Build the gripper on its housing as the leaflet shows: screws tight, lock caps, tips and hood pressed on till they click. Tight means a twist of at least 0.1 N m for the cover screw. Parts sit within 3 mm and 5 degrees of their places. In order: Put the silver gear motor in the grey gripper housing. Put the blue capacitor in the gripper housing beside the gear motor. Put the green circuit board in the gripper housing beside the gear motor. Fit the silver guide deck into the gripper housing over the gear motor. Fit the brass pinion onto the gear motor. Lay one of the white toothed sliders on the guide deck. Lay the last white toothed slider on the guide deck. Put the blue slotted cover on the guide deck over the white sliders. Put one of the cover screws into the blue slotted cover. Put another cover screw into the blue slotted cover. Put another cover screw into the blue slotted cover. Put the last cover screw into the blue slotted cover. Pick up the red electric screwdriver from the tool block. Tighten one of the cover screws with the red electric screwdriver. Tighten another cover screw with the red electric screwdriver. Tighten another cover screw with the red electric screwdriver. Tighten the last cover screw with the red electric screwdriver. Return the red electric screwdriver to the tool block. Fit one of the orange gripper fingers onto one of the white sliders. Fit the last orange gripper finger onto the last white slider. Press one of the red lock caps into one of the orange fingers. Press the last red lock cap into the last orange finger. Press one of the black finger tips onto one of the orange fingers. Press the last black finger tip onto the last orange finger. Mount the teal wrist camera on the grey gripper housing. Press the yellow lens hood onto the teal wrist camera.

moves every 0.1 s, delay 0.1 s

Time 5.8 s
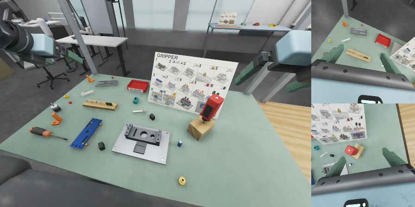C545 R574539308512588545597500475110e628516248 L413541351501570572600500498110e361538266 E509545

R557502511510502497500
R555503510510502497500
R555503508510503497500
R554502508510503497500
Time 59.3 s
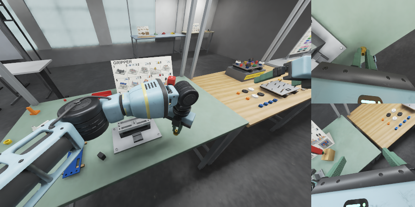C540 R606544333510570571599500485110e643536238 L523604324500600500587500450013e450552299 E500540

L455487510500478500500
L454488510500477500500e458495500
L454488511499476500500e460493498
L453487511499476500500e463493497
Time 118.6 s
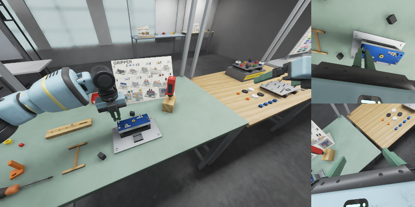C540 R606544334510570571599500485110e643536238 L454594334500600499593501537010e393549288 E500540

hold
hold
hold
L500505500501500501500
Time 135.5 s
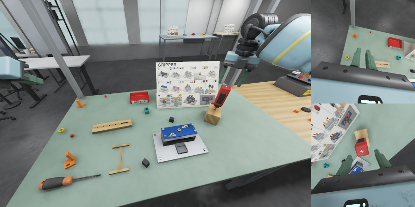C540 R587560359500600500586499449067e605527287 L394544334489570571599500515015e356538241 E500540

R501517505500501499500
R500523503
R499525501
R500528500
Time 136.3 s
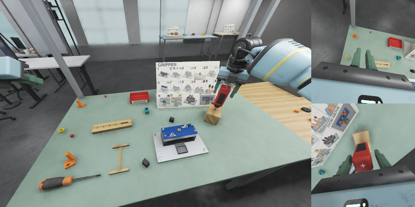C540 R587577360501600500586499449067e607536287 L394544334489570571599500515015e356538240 E500540

hold
hold
R500500500500500500460
R500500500500500500460
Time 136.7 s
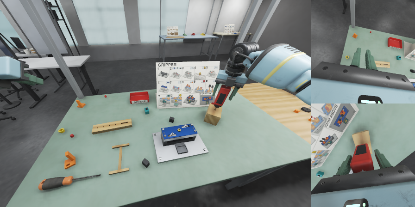C540 R587580360501600500586499449067e608537287 L394544334489570571599500515015e356538240 E500540

R500500500500500500460
R500500500500500500460
R500498500500500500490
R501488500500500500490
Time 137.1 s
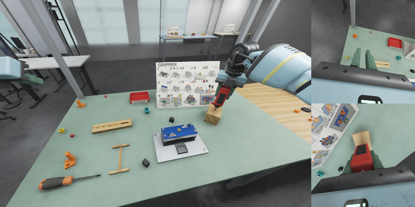C540 R587580360501600500586499449042e608537287 L394544334489570571599500515015e356538240 E500540

R501476499500500500490
R499465499
R498460500e491476500
R499464500e490479502
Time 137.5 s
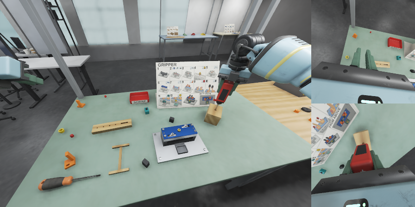C540 R587572360501600500586499449042e606533287 L394544334489570571599500515015e356538240 E500540

R499474500
R500487500
hold
hold
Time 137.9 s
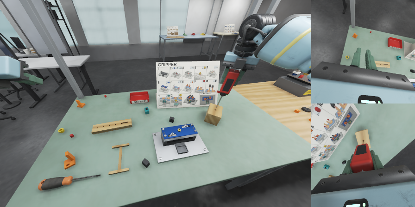C540 R586560360501600500586499449042e603526288 L394544334489570571599500515015e356538240 E500540

hold
R490498493500497500500
R480496485500493500500
R469493478500490501500e511496492
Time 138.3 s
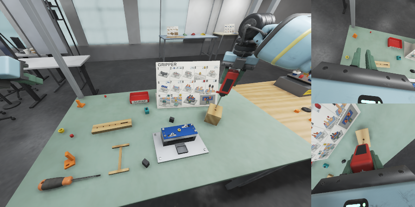C540 R583560358501600500588499452042e604527287 L394544334489570571599500515015e356538240 E500540

R462491474500488501500e508490492 Le500500499
R458491471500486501500e505488493
R459493470499486501500e502486494
R459492470499487501500e498487497
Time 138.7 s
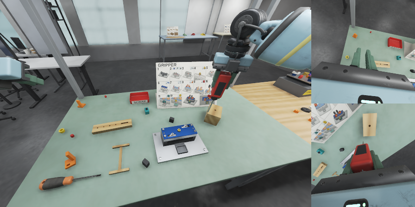C540 R567557347500600500595500469042e608524285 L394544334489570571599500515015e356539241 E500540

R458491470499487501500
R458492471500486501500
R462495473500487500500
R474505482499491500500
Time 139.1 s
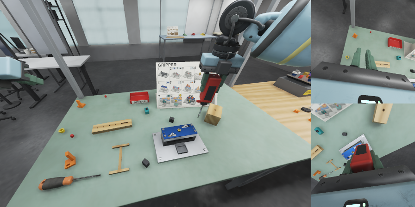C540 R549554334500600500599501489042e606520284 L394544334489570571599500515015e356539241 E500540

R487514492
R496512498
hold
hold
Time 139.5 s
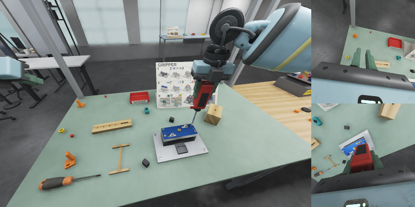C540 R544558330500600499600500494042e604521286 L394544334489570571599500515015e356539241 E500540

hold
R500500500501499500500
R500502500
R500503500
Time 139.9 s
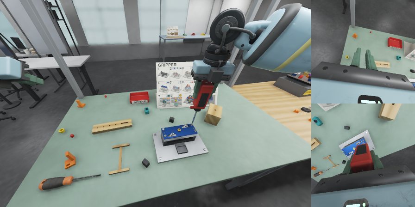C540 R544559330499600500600500495042e605522286 L394544334489570571599500515015e356539241 E500540

R501505500
R501506500
R500506500
R499506499
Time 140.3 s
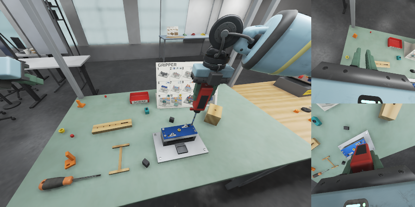C540 R544561330499600500600501495042e605523286 L394544334489570571599500515015e356539241 E500540

R499508499
R499509499
hold
hold
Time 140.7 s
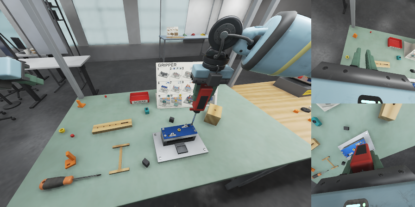C540 R544561330500600501600500495042e605523286 L394544334489570571599500515015e357539241 E500540

hold
R500509500
hold
R500509500
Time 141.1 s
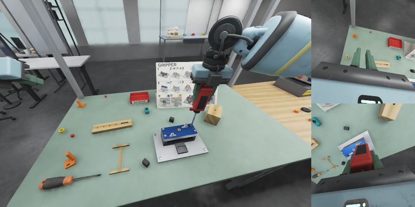C540 R544561330500600501600500495042e605523286 L394544334489570571599500515015e357539241 E500540

hold
R500509500
hold
R500508500
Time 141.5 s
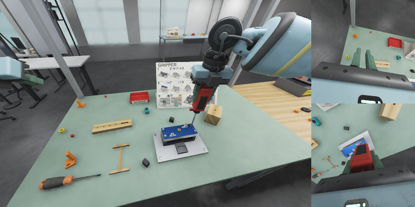C540 R544562330500600501600500495042e605523286 L394544334489570571599500515015e357539241 E500540

R500509500
hold
hold
hold
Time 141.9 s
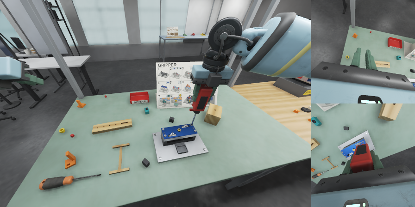C540 R544562331500600501600500495042e606523286 L394544334489570571599500515015e357539241 E500540

R500509500
hold
hold
hold
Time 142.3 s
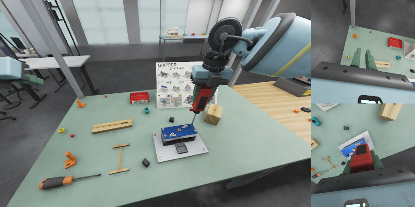C540 R544562331500600501600500495042e606523286 L394544334489570571599500515015e357539241 E500540

hold
hold
hold
hold
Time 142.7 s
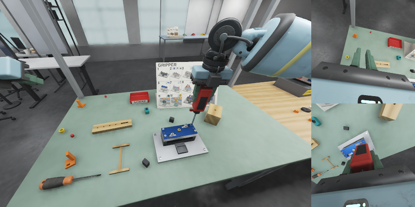C540 R544562330500600501600500495042e606524286 L394544334489570571599500515015e357539241 E500540

hold
hold
hold
hold
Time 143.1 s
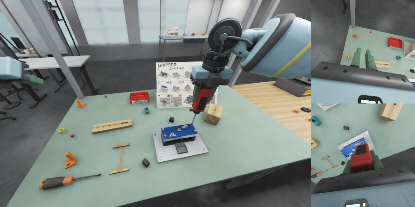C540 R544562330500600501600500496042e606524286 L394544334489570571599500515015e357539241 E500540

hold
hold
R500502500
R500498500
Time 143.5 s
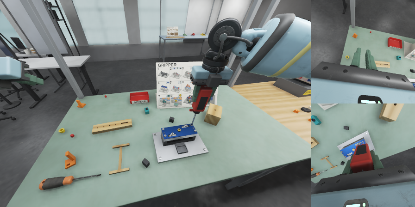C540 R544562330500600501600500497042e606524286 L394544334489570571599500515015e357539241 E500540

R500496500
R500495500499501500500
R500490500e497491499
R500483498
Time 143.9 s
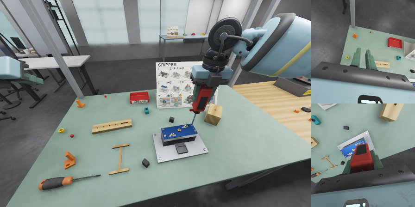C540 R544562330500600500600500497042e605524286 L394544334489570571599500515015e356539240 E500540

R501477491
R503472482500502500500
R504492476
R504508480499501500500
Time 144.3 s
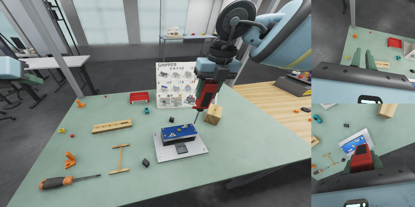C540 R545555326500600501600501495042e607520284 L394544334489570571599500515015e357539241 E500540

R503508489
hold
hold
hold
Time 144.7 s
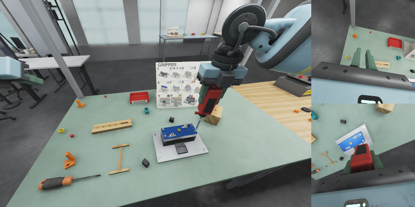C540 R546557321499600500600501495042e610521282 L394544334489570571599500515015e356539241 E500540

hold
R500501501
R500503501
R500505500501500499500
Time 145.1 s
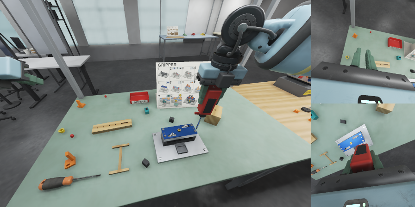C540 R546558321499600500600501495042e610521282 L394544334489570571599500515015e356539241 E500540

R500506500
R500506500500500500500
R500506500
R500506500
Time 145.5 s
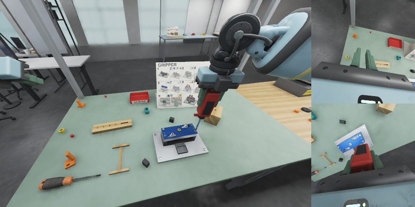C540 R546561321500600500600500495042e610522282 L394544334489570571599500515015e356539241 E500540

R500506500
R500509500
hold
R500510501
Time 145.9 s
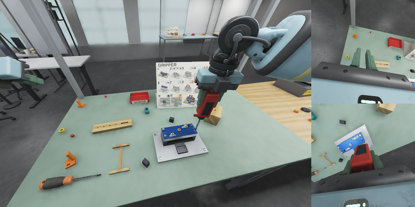C540 R546561322500600501600500495042e610523283 L394544334489570571599500515015e357539241 E500540

hold
hold
R501510500
R501511500
